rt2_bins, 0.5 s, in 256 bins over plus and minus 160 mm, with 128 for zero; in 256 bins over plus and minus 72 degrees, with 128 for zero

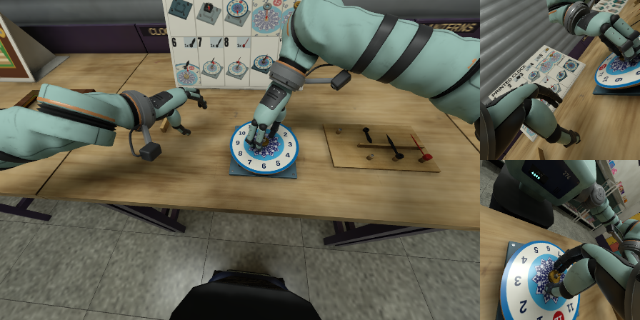R 511 -13 43, 0 0 -100, -74 67 0, 31, tips 13 17 105, 20 62 106, 5 61 105. L 550 155 62, 36 -19 -91, -82 41 -41, 60, tips 13 -3 104, 18 -75 105, 4 -75 105. Base. Camera 275 10 324, 53 8 -84, 10 -99 -4

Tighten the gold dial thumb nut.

0 128 128 128 128 128 128 197 128 134 128 128 123 128 128 124 128 128 128 128 128 128 128 66 128 128 128 128 128 128 128 128 128 128 128 128
